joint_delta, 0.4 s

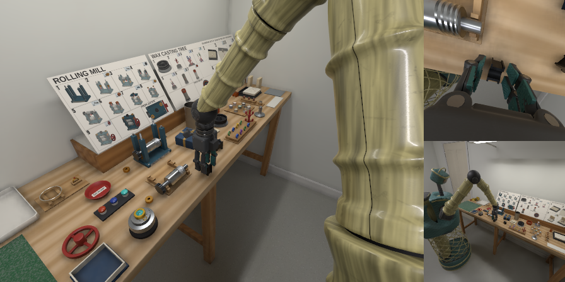R joints 147 16 6 116 -31 -35 -5, 661 -269 46, 0 0 -100, 46 -89 0, 46. Torso joints 553. Base. Head -26 35. Camera 130 -39 568, 73 -35 -58, -44 -90 0

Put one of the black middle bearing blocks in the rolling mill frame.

R499500500500500500500471 B500500500 E500500
